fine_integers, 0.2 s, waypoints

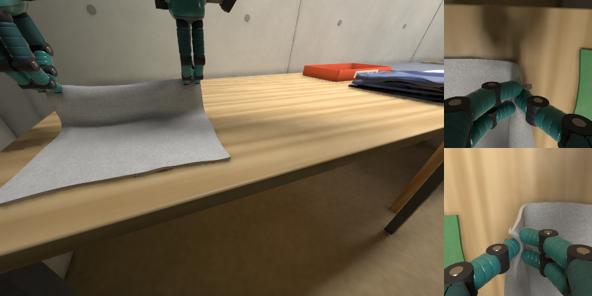R 550 -95 96, 21 -1 -98, -98 3 -21, 0, tips 0 -6 146, 12 9 147, -12 10 147. L 550 139 96, 20 -1 -98, 98 -4 20, 0, tips 0 5 146, 12 -5 145, -12 -9 146. Base. Head -20 32. Camera 183 -31 149, 80 -29 -53, -34 -94 0
54952,-9507,9561,-20805,21484,-2248,0,0,-628,14636,1151,927,14700,-1152,1012,14677,55027,13885,9591,21507,20722,2122,0,0,532,14591,1152,-487,14481,-1152,-939,14649,0,0,0,-3485,5593

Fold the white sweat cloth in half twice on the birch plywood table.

54903,-9511,9588,-20796,21482,-2260,5,0,2611,12453,1151,-1673,13325,-1151,-1433,13423,54952,13919,9583,21504,20718,2135,0,0,-2625,12358,1152,1521,13316,-1151,1512,13306,-464,0,0,-3488,5593
